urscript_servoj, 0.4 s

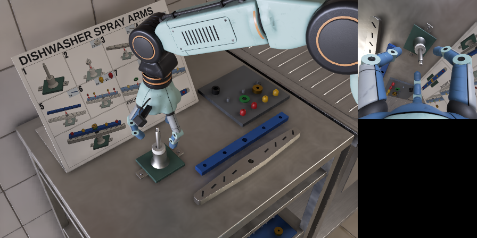R joints -33 34 76 -5 63 22, 484 316 116, 0 0 -100, 97 23 0, 74, tips 0 -45 146, 39 23 146, -39 23 147. Torso joints 280. Camera -117 537 775, 66 -29 -70, -42 -91 -2
servoj([-0.5771, 0.5907, 1.3289, -0.0798, 1.1083, 0.3812])
rq_move(122)
set_thumb([0.000, -0.045, 0.146])
set_index([0.039, 0.023, 0.146])
set_middle([-0.039, 0.023, 0.147])
set_torso([0.280])

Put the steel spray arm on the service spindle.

servoj([-0.5088, 0.3827, 1.5353, -0.0712, 1.1094, 0.3098])
rq_move(121)
